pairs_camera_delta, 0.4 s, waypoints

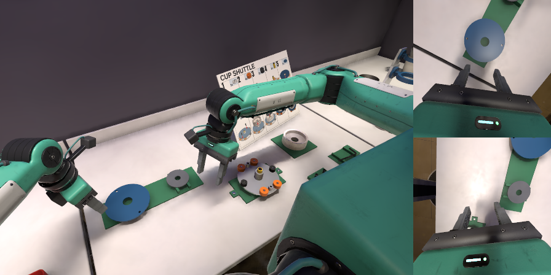R 9 105 643, -16 87 46, -77 -40 49, 56. L -288 164 583, 16 62 77, 77 41 -49, 56. Base. Camera 1471, 0 -77 -64

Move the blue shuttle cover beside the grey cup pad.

R: position x=-105 y=-5 z=+22 | L: position x=-1 y=+29 z=+24 | base forward=+0 left=+0 turn_left=+0.0
